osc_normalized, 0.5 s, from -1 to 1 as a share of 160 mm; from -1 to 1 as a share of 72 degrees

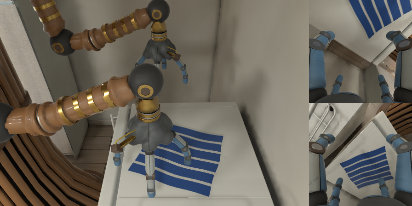R 534 -231 175, 0 0 -100, -1 100 0, 188, tips 0 -104 179, 104 0 179, 0 104 179, -104 0 179. L 555 185 196, 0 0 -100, -15 -99 0, 188, tips 0 104 179, 104 0 179, 0 -104 179, -104 0 179. Camera 583 -698 768, -5 78 -62, 100 3 -5

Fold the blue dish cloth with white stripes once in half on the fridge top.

[-0.124, 0.150, -0.032, -0.001, 0.000, 0.062, -0.59, 0.000, 0.047, 0.002, -0.099, 0.000, 0.002, 0.000, -0.099, 0.002, 0.099, 0.000, 0.002, -0.060, -0.081, -0.040, 0.000, 0.001, -0.589, -0.59, 0.000, -0.048, 0.002, -0.097, 0.000, 0.002, 0.000, 0.097, 0.002, 0.097, 0.000, 0.002]
